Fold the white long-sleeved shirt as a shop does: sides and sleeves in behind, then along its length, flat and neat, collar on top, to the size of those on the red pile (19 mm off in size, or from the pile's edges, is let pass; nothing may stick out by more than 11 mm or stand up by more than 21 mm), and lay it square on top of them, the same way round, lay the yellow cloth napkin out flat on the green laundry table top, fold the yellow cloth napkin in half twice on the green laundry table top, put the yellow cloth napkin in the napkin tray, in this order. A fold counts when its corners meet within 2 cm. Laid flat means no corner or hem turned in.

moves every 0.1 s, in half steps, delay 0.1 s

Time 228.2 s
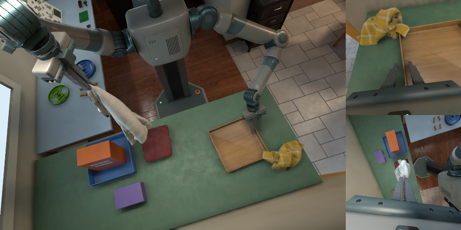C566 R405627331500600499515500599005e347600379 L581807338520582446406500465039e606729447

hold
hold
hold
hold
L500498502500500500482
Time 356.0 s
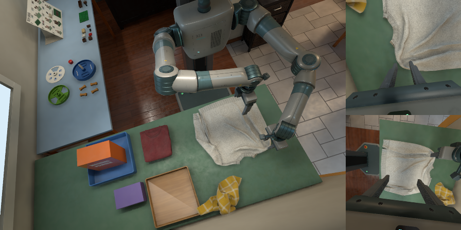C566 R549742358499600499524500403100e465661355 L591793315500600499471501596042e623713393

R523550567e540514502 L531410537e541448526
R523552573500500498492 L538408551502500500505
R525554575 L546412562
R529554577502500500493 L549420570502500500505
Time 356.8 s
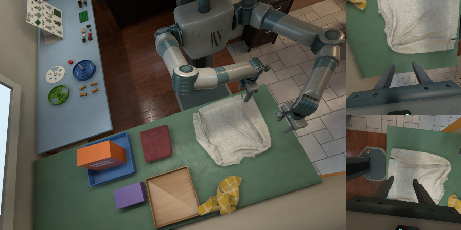C566 R560761381499600499524500403069e482666356 L605766334500600499471501596062e643697409

R528550553 L539486576e550492560
R526548551500500498496 L537492577502500500506
R526548547 L537496579
R530550545500498500495 L535498583500500500506
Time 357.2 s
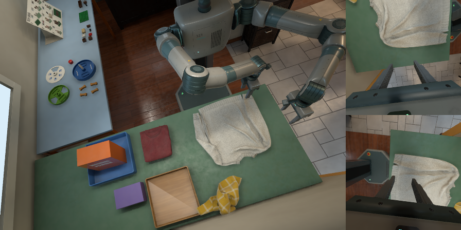C566 R565771390499600499524500403060e492671358 L613764347500600499471501596074e653695421

R532550543 L535500587
R532548543500500500495 L537502589500500500506
R531546539e549532518 L537500591502500500500
R529546537500500498495 L536498593502500500507e539502584
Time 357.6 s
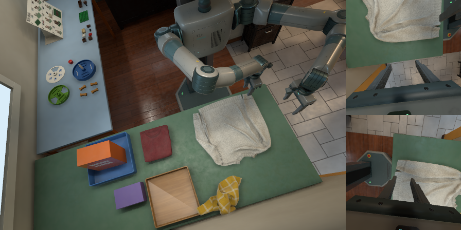C566 R571780398499600500524500403050e502676361 L620764362500600499471501596086e662696435

R527546533 L534500595
R525546531500500498495 L534504599502500500505
R525546529 L532506599
R527542523 L531506593
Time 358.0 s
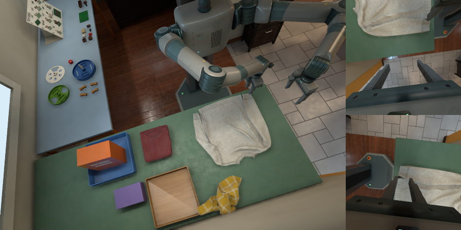C566 R576788404499600500524500403040e510682364 L626765379500600499471501596098e668697450

R519534517 L521504577
R514524513 L514504557
L505502532
R500504504500500500503 L499500514502500500505
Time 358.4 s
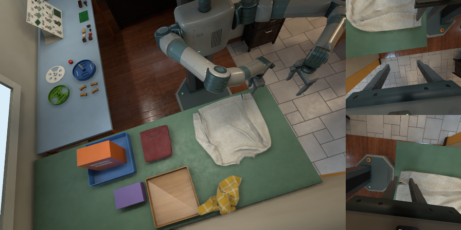C566 R580794406500600500524500403040e515687366 L630766392500600499471501596098e672699464

hold
R498498502500500500496 L498498502500500500497
hold
hold
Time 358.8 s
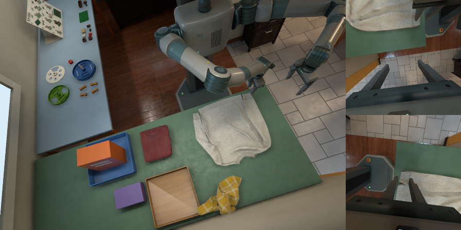C566 R580794406499600500524500403038e516688367 L631766392500600500471500596103e673699466

hold
hold
hold
hold
hold
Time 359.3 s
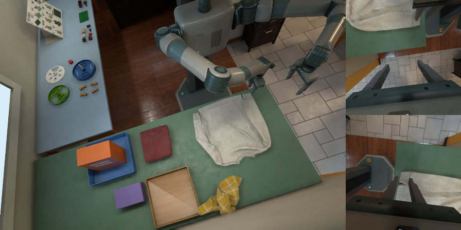C566 R580794407500600500524500403038e516688367 L631766392500600500471500596100e673699466

hold
R496498500 L496496500
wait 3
L498498502
hold
hold
R496506502
R494516502
